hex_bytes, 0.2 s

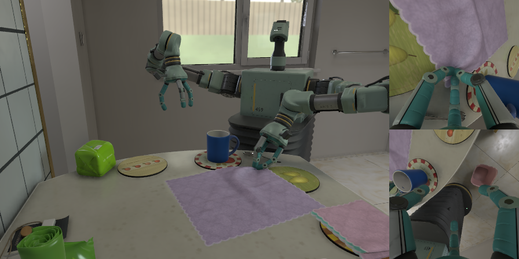R -60 223 1029, 14 97 -20, -29 23 93, 105, tips 0 -61 147, 53 30 146, -52 30 147. L 202 376 810, -53 79 -31, -68 -62 -39, 0, tips 0 6 148, 8 -1 148, -7 -2 148. Camera 393, 0 30 95, 100 1 0

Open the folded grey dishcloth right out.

8008008008008008004258008008008008008008008008007F88347C97FD7EF819FFF800800800800800800800800800
